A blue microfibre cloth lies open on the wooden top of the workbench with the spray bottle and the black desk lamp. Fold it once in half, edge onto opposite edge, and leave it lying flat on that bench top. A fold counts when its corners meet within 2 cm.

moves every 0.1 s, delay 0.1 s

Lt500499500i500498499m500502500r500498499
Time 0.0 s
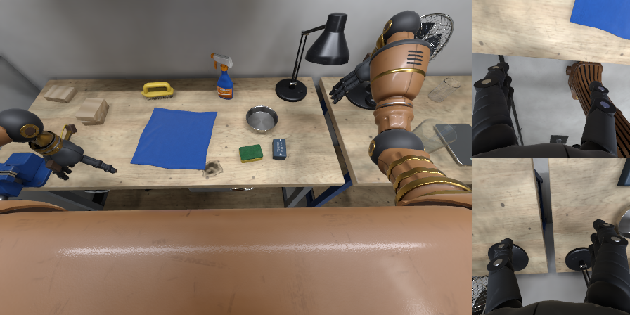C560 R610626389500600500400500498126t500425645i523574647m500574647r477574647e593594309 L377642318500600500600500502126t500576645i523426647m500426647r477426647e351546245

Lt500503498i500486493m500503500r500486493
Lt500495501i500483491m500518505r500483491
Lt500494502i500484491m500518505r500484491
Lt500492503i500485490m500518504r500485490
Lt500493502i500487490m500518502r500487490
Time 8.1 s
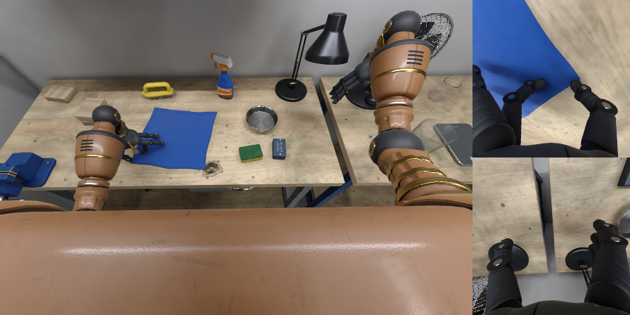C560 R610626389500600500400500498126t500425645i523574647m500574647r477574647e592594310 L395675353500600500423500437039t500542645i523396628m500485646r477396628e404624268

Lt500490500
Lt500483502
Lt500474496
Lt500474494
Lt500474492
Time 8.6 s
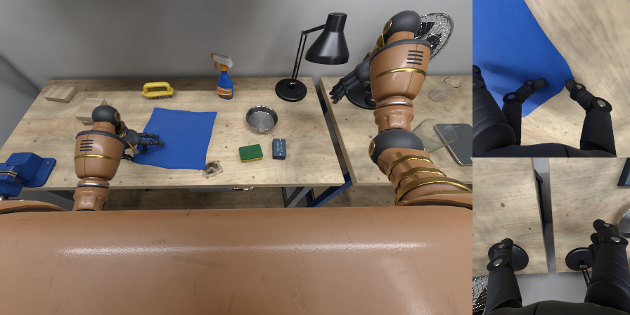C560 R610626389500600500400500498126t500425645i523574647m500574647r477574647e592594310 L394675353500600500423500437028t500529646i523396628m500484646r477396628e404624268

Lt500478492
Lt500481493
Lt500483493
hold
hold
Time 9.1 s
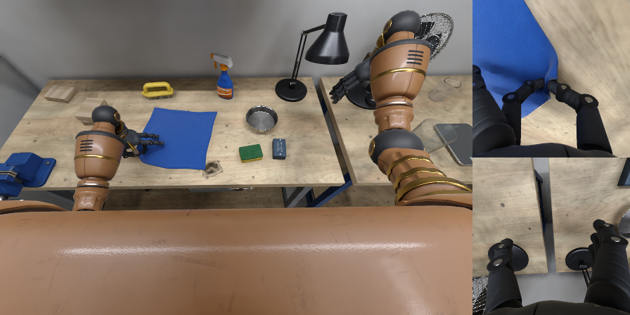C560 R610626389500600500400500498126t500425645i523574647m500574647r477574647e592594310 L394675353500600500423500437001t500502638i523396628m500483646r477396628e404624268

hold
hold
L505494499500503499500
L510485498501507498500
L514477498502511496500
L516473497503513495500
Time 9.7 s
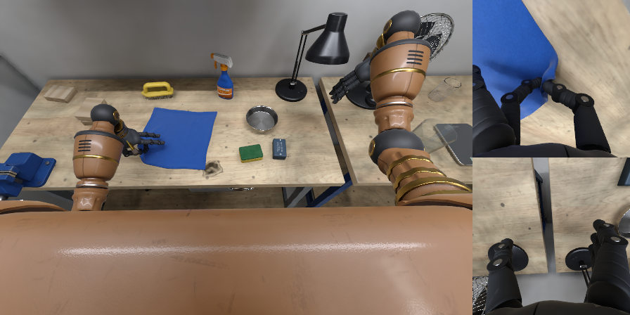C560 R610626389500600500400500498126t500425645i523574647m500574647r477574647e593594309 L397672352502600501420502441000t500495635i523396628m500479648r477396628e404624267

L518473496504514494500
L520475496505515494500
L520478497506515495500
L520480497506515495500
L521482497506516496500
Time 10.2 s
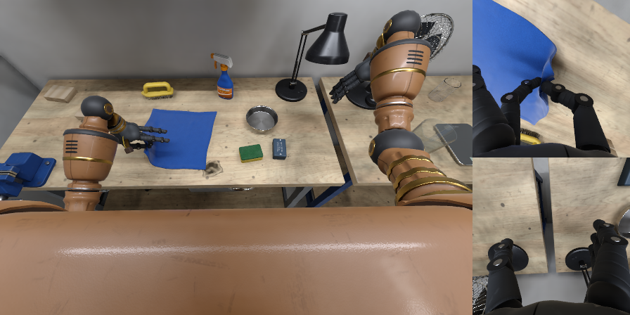C560 R610626389500600500400500498126t500425645i523574647m500574647r477574647e593594309 L407658351512599508407514465000t500494634i523396628m500478648r477396628e400624264

L521484497506516498500
L521487496507515499500
L522489496507515499500
L522492497507516500500
L521494497506515501500
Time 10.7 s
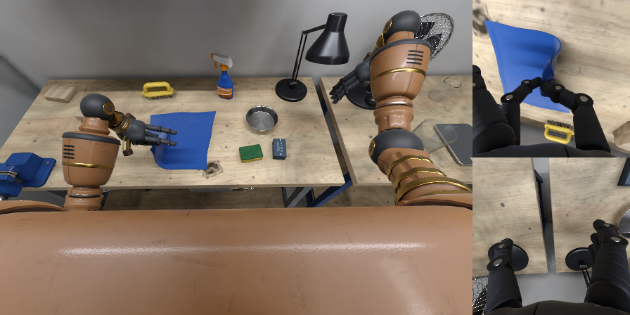C560 R610626389500600500400500498126t500425645i523574647m500574647r477574647e593594309 L419650350519597516402520496000t500493634i523396628m500478648r477396628e402625261

L513497498503509501500
hold
hold
hold
hold
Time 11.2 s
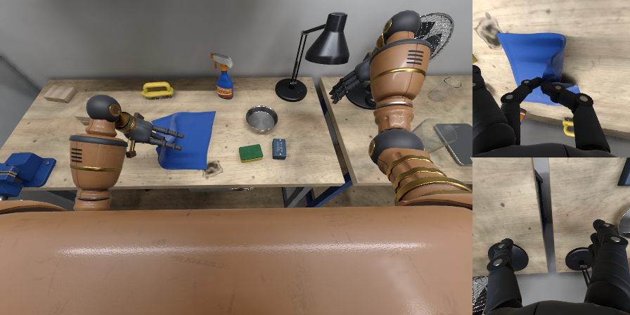C560 R610626389500600500400500498126t500425645i523574647m500574647r477574647e593594309 L425649349521596518402519511000t500493634i523396628m500478648r477396628e406628260

L512501498503507502500
L525502497505514504500
L530505496505517504500
L530508496505517504500
L530511497504518504500
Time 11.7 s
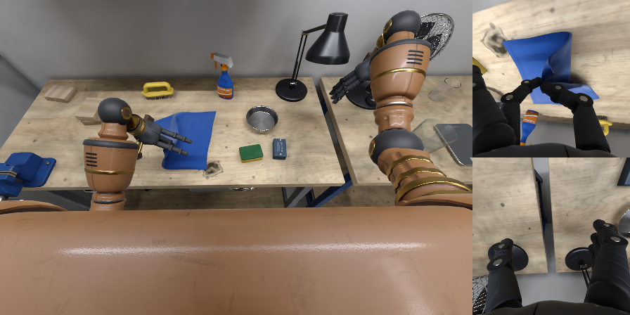C560 R610626389500600500400500498126t500425645i523574647m500574647r477574647e593594309 L433650348520596520405514529000t500493634i523396628m500478648r477396628e416631259

L529515497503518503500
L528519497502518502500
L528521497501517502500
L526521497500516501500
L523521497500515501500
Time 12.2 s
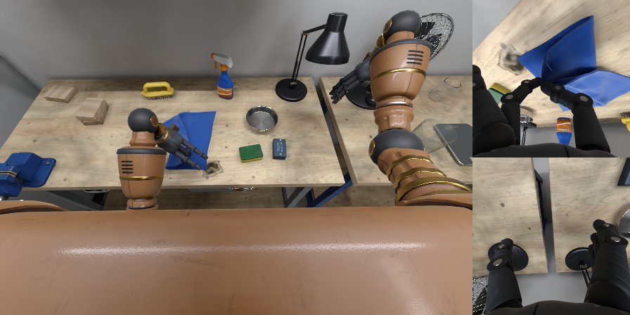C560 R610626389500600500400500498126t500425645i523574647m500574647r477574647e593594309 L449659347522596518420507559000t500493634i523396628m500478648r477396628e438635257

L518520498500512501500
L514518498499509501500
L510515499497507502500
L507512500496505504500
L504507500497503503500
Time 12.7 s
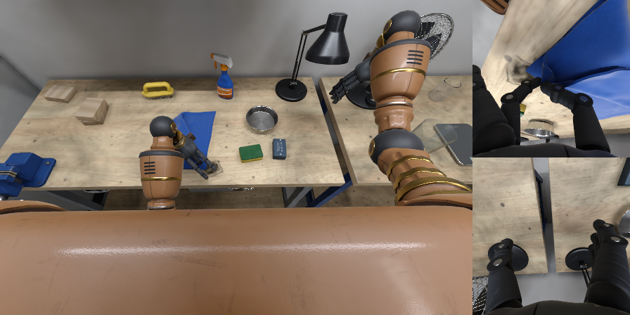C560 R610626389500600500400500498126t500425645i523574647m500574647r477574647e593594309 L459670346523597511434507575000t500492633i523396628m500478648r477396628e448635256

hold
hold
hold
hold
Lt500512509
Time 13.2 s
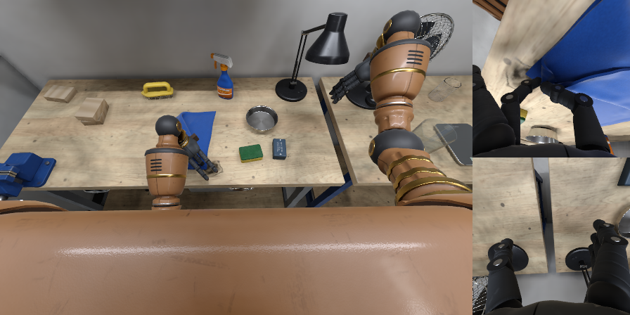C560 R610626389500600500400500498126t500425645i523574647m500574647r477574647e593594309 L459672346520598508436507576000t500492633i523396628m500478648r477396628e450635258

Lt500523510
Lt500524510
Lt500522506
Lt500521504
Lt500521502
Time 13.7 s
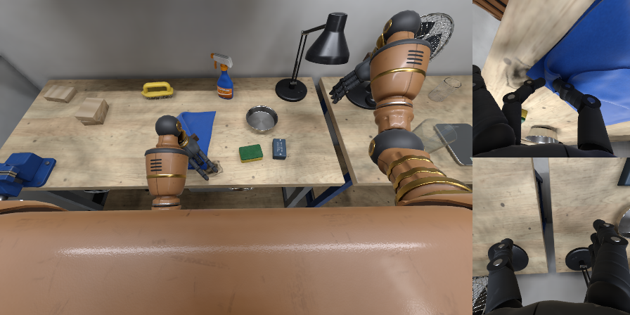C560 R610626389500600500400500498126t500425645i523574647m500574647r477574647e593594309 L459671346520598508436507576013t500514643i523396628m500483647r477396628e450635258

Lt500520501
Lt500516500
hold
hold
hold
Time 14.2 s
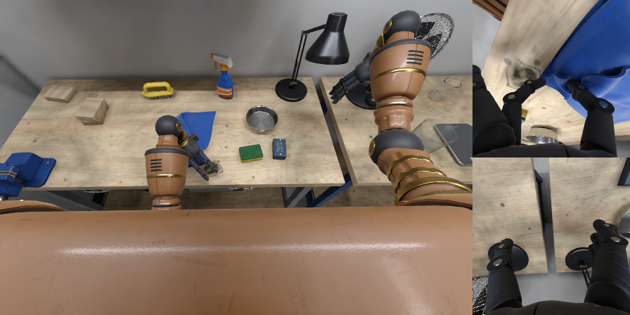C560 R610626389500600500400500498126t500425645i523574647m500574647r477574647e593594309 L459671346520598508436507576037t500538645i523396628m500483647r477396628e450635258

hold
L498486502501498496500
L495474506501495492500
L490473512500489493500
L485478519499484496500
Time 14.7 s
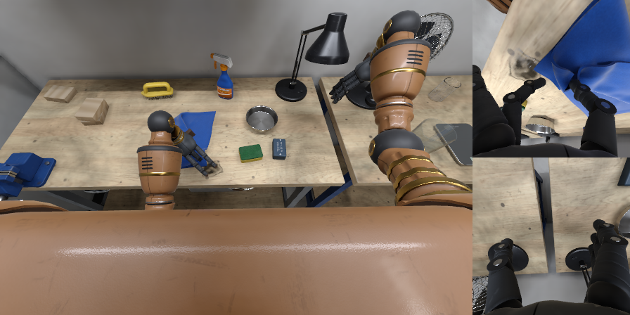C560 R610626389500600500400500498126t500425645i523574647m500574647r477574647e592594309 L458664348526596510432511573039t500540645i523396628m500483647r477396628e446635259

L481483525497482499500
L478487530496481501500
L476491534495482502500
L474495535494483503500
L473497536493483504500
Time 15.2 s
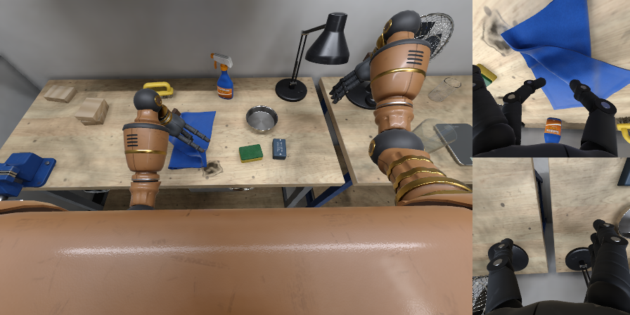C560 R610626389500600500400500498126t500425645i523574647m500574647r477574647e593594309 L446657363522597512412515545039t500541645i523396628m500483647r477396628e436630273

L473499536492484505500
L474501536492484506500
L474503536493484507500
L475504535495483508500
L476506534496483508500
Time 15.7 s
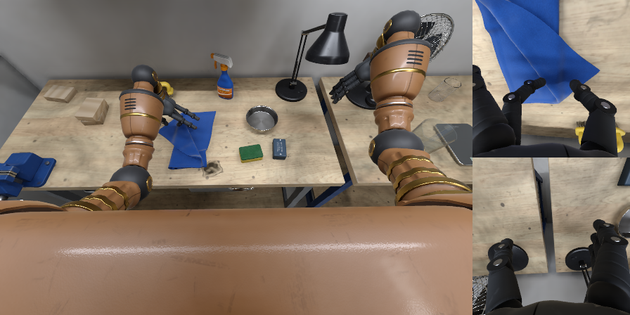C560 R610626389500600500400500498126t500425645i523574647m500574647r477574647e593594309 L431658383510599502401510513039t500541645i523396628m500483647r477396628e431616295

L478507530498484507500
L480508527500485505500
L487506518501489504500
L495502508501495502500
hold
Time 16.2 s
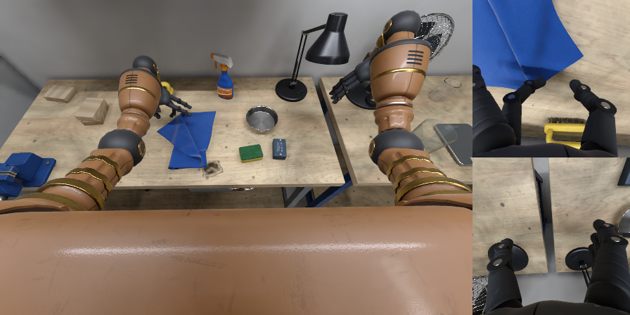C560 R610626389500600500400500498126t500425645i523574647m500574647r477574647e593594309 L421662396500600499401500487039t500541645i523396628m500483647r477396628e430598311

hold
hold
hold
L497508492
L494517485
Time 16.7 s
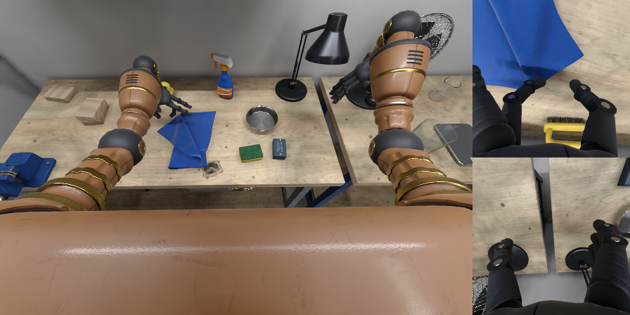C560 R610626389500600500400500498126t500425645i523574647m500574647r477574647e593594309 L421662396500600500401500487039t500541645i523396628m500483647r477396628e430598311

L492520482
L492518484
L495517489
L498515495
L500512498
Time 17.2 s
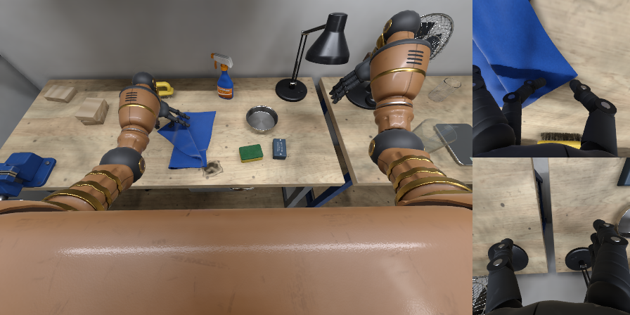C560 R610626389500600500400500498126t500425645i523574647m500574647r477574647e593594310 L418672389500600500401500487039t500541645i523396628m500483647r477396628e428607304

L500509499
hold
L500503499
hold
hold
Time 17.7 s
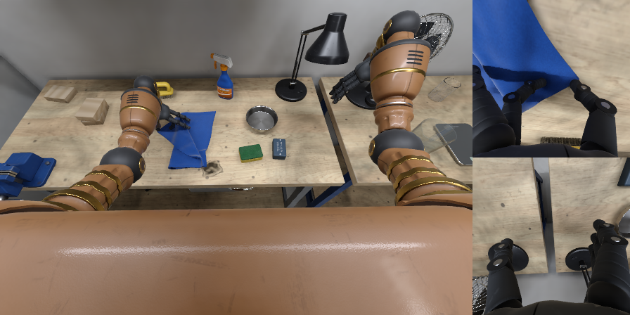C560 R610626389500600500400500498126t500425645i523574647m500574647r477574647e592594310 L418675389500600500401500487039t500541645i523396628m500484646r477396628e428607304

Lt500490500
Lt500483501
Lt500473495
Lt500473493
Lt500474492
Lt500479493
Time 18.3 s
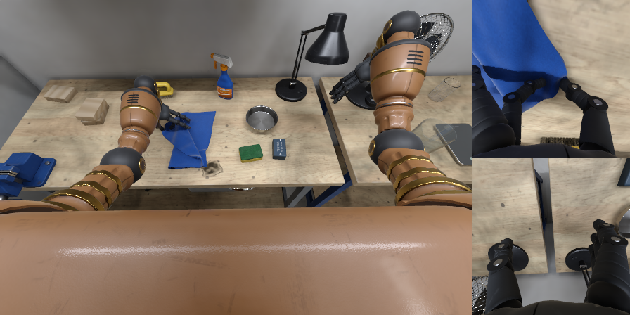C560 R610626389500600500400500498126t500425645i523574647m500574647r477574647e593594310 L418675389500600500401500487017t500519643i523396628m500484646r477396628e428607304

Lt500481493
Lt500484493
hold
hold
hold
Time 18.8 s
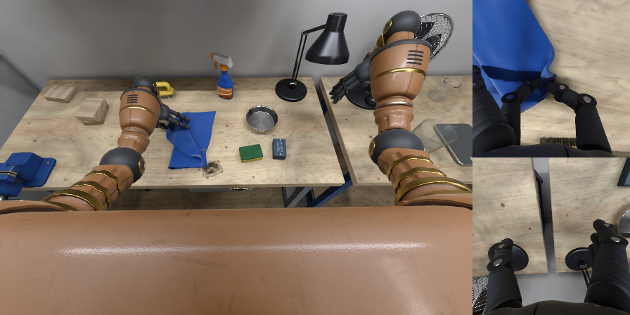C560 R610626389500600500400500498126t500425645i523574647m500574647r477574647e593594310 L418675389500600500401500487000t500499637i523396628m500481646r477396628e428607304

L507494501500498500500
L513484502500496500500
L519475505501494501500
L524471507502492500500
L529471508504490498500
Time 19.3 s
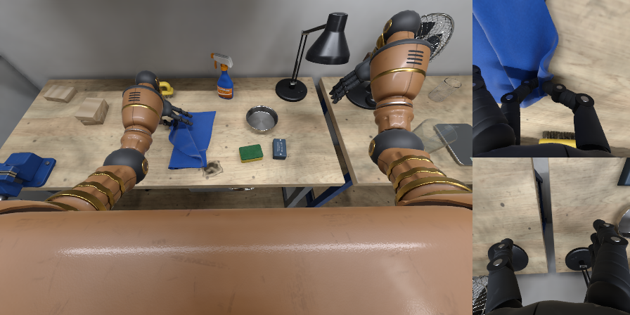C560 R610626389500600500400500498126t500425645i523574647m500574647r477574647e593594309 L423669390500600501402500481000t500495635i523396628m500478648r477396628e431608303

L531474509505489496500
L533480512506488493500
L532486513506489492500
L520493509503493494500
hold
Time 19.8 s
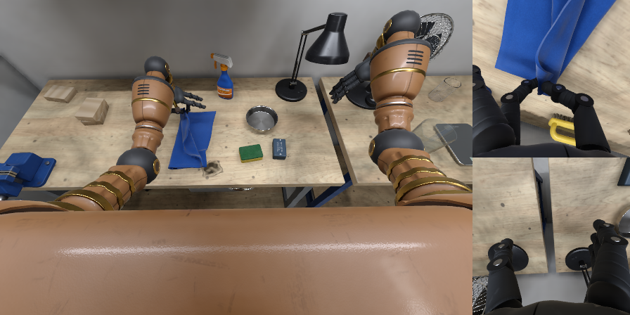C560 R610626389500600500400500498126t500425645i523574647m500574647r477574647e593594309 L440657396508599511408512462000t500494634i523396628m500478648r477396628e438608304

hold
hold
hold
hold
L515502506502495498500
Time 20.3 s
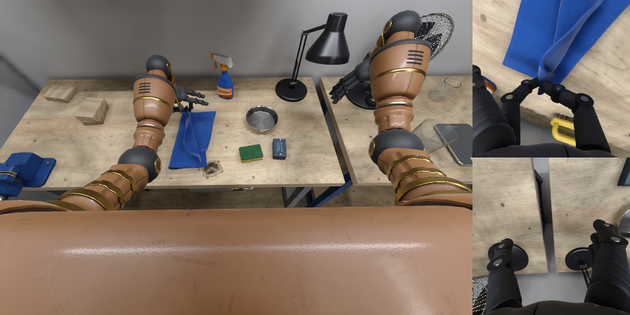C560 R610626389500600500400500498126t500425645i523574647m500574647r477574647e593594309 L441656397510599512409514460000t500494634i523396628m500478648r477396628e438607305

L528506512503489495500
L532511515504488493500
L528516515504489493500
L524518513503491495500
L519518511502493497500
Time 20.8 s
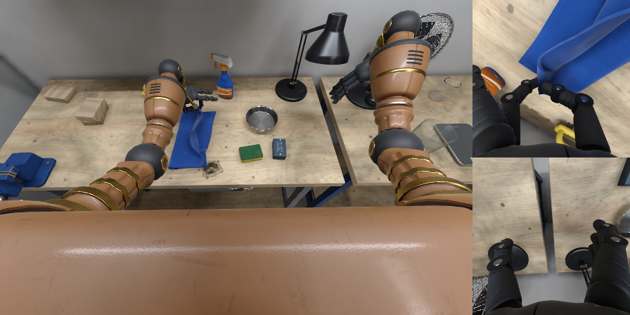C560 R610626389500600500400500498126t500425645i523574647m500574647r477574647e592594309 L454661403516597519419524447000t500494634i523396628m500478648r477396628e443605306

L515517510501494499500
L513514509500495501500
L510512507498496503500
L508509504497498504500
L504504502
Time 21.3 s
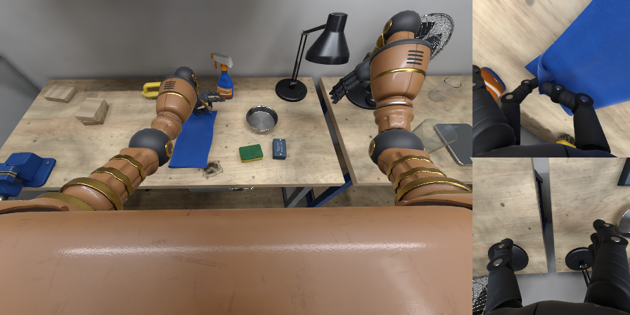C560 R610626389500600500400500498126t500425645i523574647m500574647r477574647e593594309 L462670409514597520425524438000t500493634i523396628m500478648r477396628e448596313

hold
hold
hold
hold
Lt500509508m500495499
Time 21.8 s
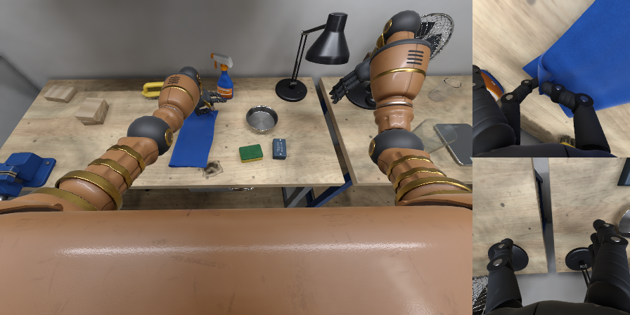C560 R610626389500600500400500498126t500425645i523574647m500574647r477574647e593594309 L463671409512598519425521437000t500493634i523396628m500478648r477396628e449591316

Lt500525511m500491499
Lt500524510m500490499
Lm500489500
Lm500488499
hold
